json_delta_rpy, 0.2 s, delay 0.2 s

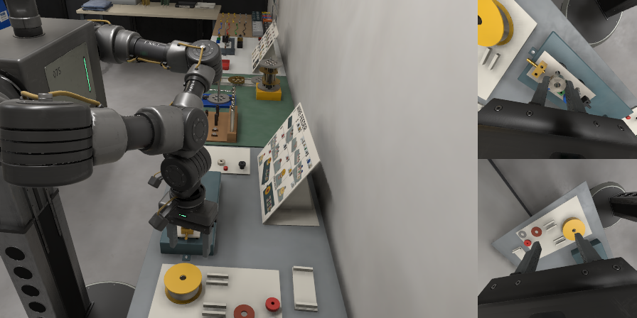R 486 -301 1113, 0 0 -100, -97 24 0, 66. L 407 -28 979, 0 0 -100, -53 85 0, 32. Camera 613 -855 1705, -5 84 -54, 100 8 4

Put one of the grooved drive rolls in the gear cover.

{"left": {"position": {"x": -0.6, "y": -0.8, "z": -4.9}, "grip": 0.24}}
